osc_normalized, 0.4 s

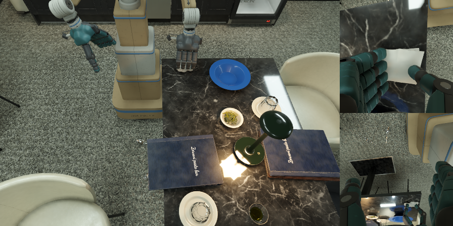R 348 -134 881, 5 37 -93, -99 15 0, 156, tips 0 -96 181, 43 93 184, 14 93 184, -14 93 184, -43 93 184. L 299 320 774, 16 -2 -99, -98 10 -16, 45, tips 0 40 179, 43 -31 184, 14 -31 184, -14 -31 184, -43 -31 184. Camera 1158 179 1630, -51 4 -86, 3 100 2

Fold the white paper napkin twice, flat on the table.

[0.004, 0.001, -0.001, 0.000, 0.000, 0.000, -1.00, 0.000, 0.000, 0.000, 0.000, 0.000, 0.000, 0.000, 0.000, 0.000, 0.000, 0.000, 0.000, 0.000, 0.000, 0.000, 0.035, -0.001, -0.018, 0.014, 0.192, -0.003, 0.27, 0.000, -0.024, 0.001, 0.000, 0.008, 0.000, 0.000, 0.008, 0.000, 0.000, 0.008, 0.000, 0.000, 0.008, 0.000]
